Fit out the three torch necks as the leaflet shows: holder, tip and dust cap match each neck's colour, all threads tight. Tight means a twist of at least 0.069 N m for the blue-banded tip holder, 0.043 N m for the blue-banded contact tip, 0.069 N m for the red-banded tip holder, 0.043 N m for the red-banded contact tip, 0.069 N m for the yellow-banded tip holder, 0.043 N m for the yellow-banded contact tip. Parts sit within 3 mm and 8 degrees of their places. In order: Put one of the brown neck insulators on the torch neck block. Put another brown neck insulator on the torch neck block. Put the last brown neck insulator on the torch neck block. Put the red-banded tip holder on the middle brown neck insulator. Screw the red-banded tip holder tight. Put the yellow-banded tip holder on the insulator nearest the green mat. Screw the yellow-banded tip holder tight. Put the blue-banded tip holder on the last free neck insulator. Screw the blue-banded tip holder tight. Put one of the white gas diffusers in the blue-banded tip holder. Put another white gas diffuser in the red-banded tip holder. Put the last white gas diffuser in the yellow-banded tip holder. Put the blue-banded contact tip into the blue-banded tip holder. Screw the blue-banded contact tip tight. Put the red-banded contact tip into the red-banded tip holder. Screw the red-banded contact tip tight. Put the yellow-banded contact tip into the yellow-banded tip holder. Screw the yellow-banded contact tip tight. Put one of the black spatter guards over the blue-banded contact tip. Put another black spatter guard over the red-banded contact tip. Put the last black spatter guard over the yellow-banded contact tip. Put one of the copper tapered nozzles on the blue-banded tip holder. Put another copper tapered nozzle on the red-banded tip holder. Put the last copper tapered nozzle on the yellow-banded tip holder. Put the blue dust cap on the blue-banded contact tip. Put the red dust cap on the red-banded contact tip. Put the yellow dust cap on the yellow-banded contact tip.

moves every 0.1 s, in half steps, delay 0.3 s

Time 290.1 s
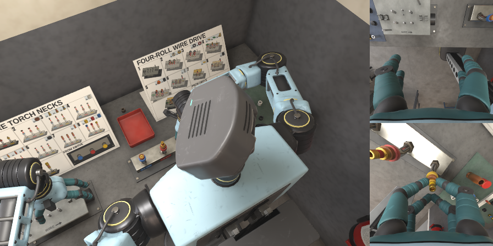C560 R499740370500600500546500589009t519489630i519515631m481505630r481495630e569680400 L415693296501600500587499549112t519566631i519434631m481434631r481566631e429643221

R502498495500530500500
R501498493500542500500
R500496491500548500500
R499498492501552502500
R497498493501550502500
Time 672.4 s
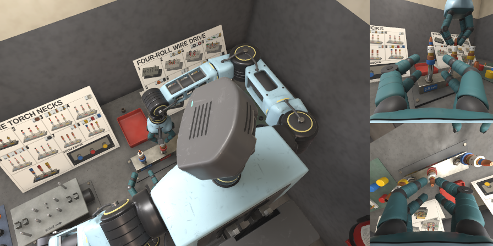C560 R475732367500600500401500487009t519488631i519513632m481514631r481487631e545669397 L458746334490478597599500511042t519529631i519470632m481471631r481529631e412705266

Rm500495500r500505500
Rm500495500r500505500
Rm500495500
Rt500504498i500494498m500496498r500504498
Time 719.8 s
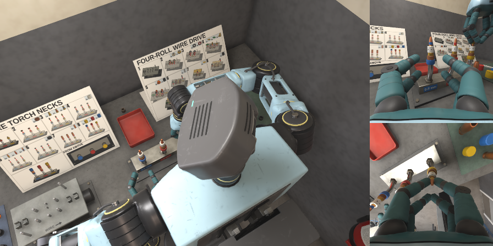C560 R494730368499600501600501494003t518492631i519512631m481505630r481494630e564688397 L458746334490478597599500511042t519529631i519470632m481471631r481529631e412705265

R494502501498552501500
R494502501500552500500
R494500501500552500500
R495500502500554500500
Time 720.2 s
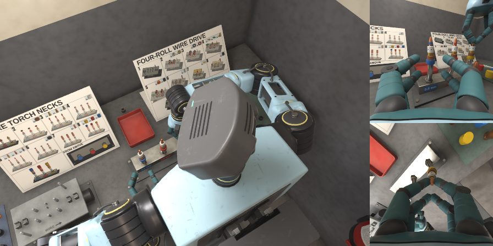C560 R493730369499600500595501468003t518492631i519512631m481505630r481494630e563689397 L458746334490478597599500511042t519529631i519470632m481471631r481529631e412705265

R495500502500554500500
R495500502500554500500
R495502504500552500500
R495500504500552500500
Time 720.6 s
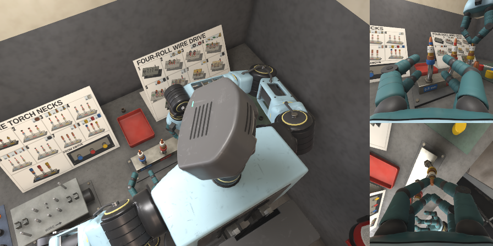C560 R492730370500600501579500439003t518492632i519511631m481505630r481494630e562690396 L458746334490478597599500511042t519529631i519470632m481471631r481529631e412705265

R495500504500552500500
R498500505500554500500
R498502505500554500500
R498500505501554502500
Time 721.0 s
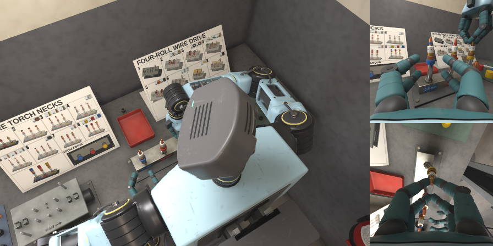C560 R491730370500600501561500421003t518492632i519511631m481505630r481494630e561692395 L458746334490478597599500511042t519529631i519470632m481471631r481529631e412705265

R498500505501554502500
R501500506501552502500
R501500506498552501500
R501502506498552501500
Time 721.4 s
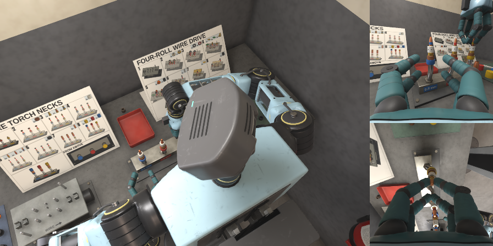C560 R491730372500600501535501406003t518491632i519511631m481505630r481494630e561693395 L458746334490478597599500511042t519529631i519470632m481471631r481529631e412705265

R501502506500554500500
R503500507500554500500
R503500507500554500500
R503500507500552500500
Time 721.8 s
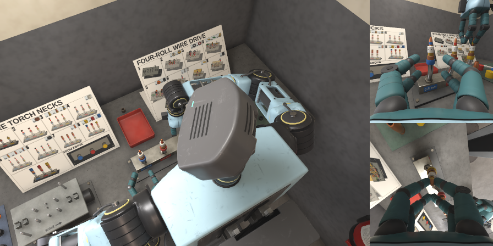C560 R491730373500600500503500400003t518491632i519511631m481505630r481494630e562694394 L458746334490478597599500511042t519529631i519470632m481471631r481529631e412705265

R505502507500552500500
R505500507500552500500
R507500506500554500500
R507500506501554502500
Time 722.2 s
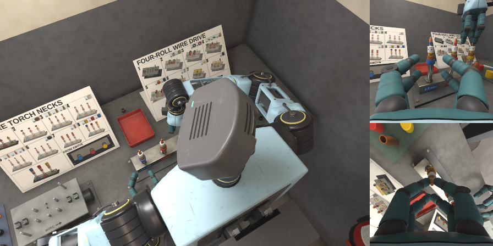C560 R491730374500600500473500404003t518491632i519511631m481505630r481494630e562696394 L458746334490478597599500511042t519529631i519470632m481471631r481529631e412705265

R509500505501554502500
R509502505500552500500
R508502503500550500500
R507502501500538500500
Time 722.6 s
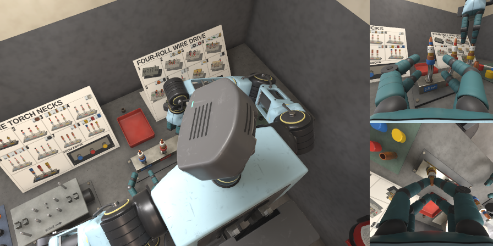C560 R492730375500600500449500414003t518491632i519511631m481505630r481494630e563697393 L458746334490478597599500511042t519529631i519470632m481471631r481529631e412705265

R504500500
hold
hold
hold
